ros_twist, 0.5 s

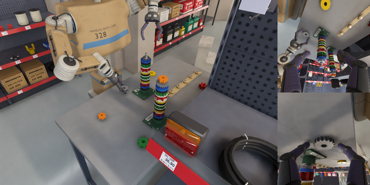R 274 -54 16, 28 46 -84, -85 53 1, 75, tips 0 -46 146, 0 46 146. L 310 158 307, 29 -37 -88, 78 62 0, 74, tips 0 46 146, 0 -45 147. Base. Camera 987 -646 754, -53 55 -65, 71 70 1

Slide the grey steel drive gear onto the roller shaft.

right_twist: {linear: {x: -0.001, y: 0.001, z: -0.006}, angular: {x: 0.00, y: 0.00, z: 0.00}}
right_gripper: {position: 0.073}
right_thumb: {thumb_x: 0.000, thumb_y: 0.002, thumb_z: 0.002}
right_index: {index_x: 0.000, index_y: -0.002, index_z: 0.002}
left_twist: {linear: {x: 0.000, y: 0.000, z: 0.000}, angular: {x: 0.00, y: 0.00, z: 0.00}}
left_gripper: {position: 0.074}
left_thumb: {thumb_x: 0.000, thumb_y: 0.000, thumb_z: 0.000}
left_index: {index_x: 0.000, index_y: 0.000, index_z: 0.000}
cmd_vel: {linear: {x: 0.000, y: 0.000}, angular: {z: 0.000}}
